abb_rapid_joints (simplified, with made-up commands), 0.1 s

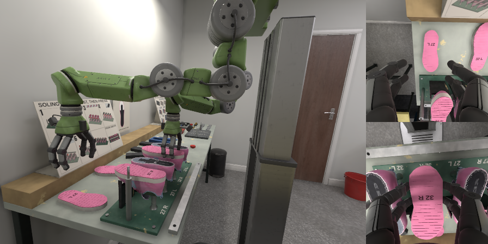R joints -48 -43 72 73 46 -129 7, 286 30 939, 0 0 -100, 5 100 0, 59, tips 19 -39 146, 18 36 146, -18 39 146, -18 -38 146. L joints 12 -2 81 15 38 -115 116, 542 296 975, 0 0 -100, 0 -100 0, 82, tips 18 49 146, 18 -49 146, -18 -49 146, -18 49 147. Torso joints 825. Base. Camera 69 726 1219, 24 -95 -18, -97 -25 5
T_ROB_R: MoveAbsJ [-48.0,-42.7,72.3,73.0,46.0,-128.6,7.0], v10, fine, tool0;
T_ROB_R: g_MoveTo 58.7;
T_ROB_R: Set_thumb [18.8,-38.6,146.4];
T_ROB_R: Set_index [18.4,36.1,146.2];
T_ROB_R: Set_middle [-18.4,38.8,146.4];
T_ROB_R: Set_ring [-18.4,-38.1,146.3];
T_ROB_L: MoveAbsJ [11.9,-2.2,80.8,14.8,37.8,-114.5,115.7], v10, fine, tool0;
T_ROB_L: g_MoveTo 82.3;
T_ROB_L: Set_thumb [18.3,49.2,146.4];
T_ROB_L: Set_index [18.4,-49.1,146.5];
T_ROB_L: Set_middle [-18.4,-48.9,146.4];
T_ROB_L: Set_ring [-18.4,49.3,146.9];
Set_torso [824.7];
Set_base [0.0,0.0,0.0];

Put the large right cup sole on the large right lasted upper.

T_ROB_R: MoveAbsJ [-48.0,-42.8,72.2,73.1,46.0,-128.5,6.9], v10, fine, tool0;
T_ROB_R: g_MoveTo 44.0;
T_ROB_R: Set_thumb [18.8,-25.2,144.5];
T_ROB_R: Set_index [18.4,15.2,142.2];
T_ROB_R: Set_middle [-18.4,19.9,143.4];
T_ROB_R: Set_ring [-18.4,-17.8,142.5];
T_ROB_L: MoveAbsJ [11.9,-2.2,80.7,14.8,37.7,-114.5,115.6], v10, fine, tool0;
T_ROB_L: g_MoveTo 82.8;
T_ROB_L: Set_thumb [18.3,49.4,146.4];
T_ROB_L: Set_index [18.4,-49.4,146.5];
T_ROB_L: Set_ring [-18.4,49.2,146.9];
